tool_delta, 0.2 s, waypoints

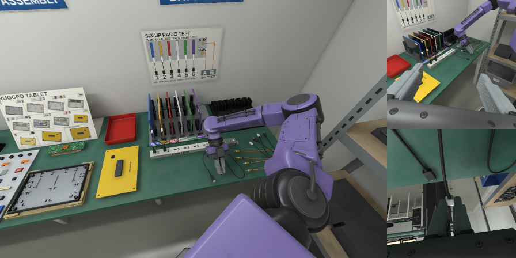R 126 660 355, 19 75 -63, 96 0 28, 12. L -384 347 21, 62 29 73, 72 18 -67, 94. Base. Head -42 47. Camera 1535, 0 73 68, 100 0 0

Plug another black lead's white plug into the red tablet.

R444455436540437545488 L500500500500500500500 B500500500
